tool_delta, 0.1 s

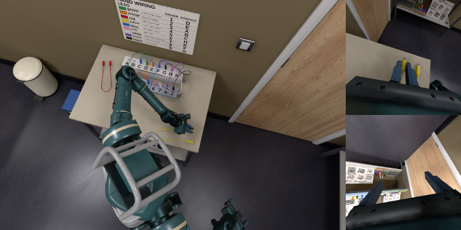R 379 1245 -45, 63 71 33, -47 0 88, 110. L 148 1290 394, 69 70 -16, -18 -4 -98, 12. Base. Camera 1344, 3 93 35, 100 -3 0

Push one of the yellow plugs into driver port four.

R500500500 L517483474503500484488 B500500500
